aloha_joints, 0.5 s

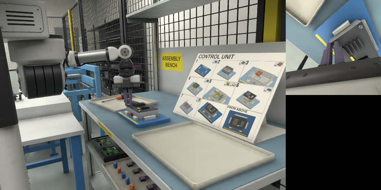R joints -80 93 83 120 84 95 90, 635 143 915, 0 0 -100, 77 -64 0, 7. Torso joints 605. Base. Camera 48 -628 1145, 64 74 -20, 75 -66 -5
[-1.393, 1.617, 1.451, 2.090, 1.474, 1.651, 1.563, 0.07, 0.605, 0.000, 0.000, 0.000]

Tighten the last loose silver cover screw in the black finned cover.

[-1.390, 1.584, 1.429, 2.095, 1.491, 1.684, 2.750, 0.00, 0.605, 0.000, 0.000, 0.000]
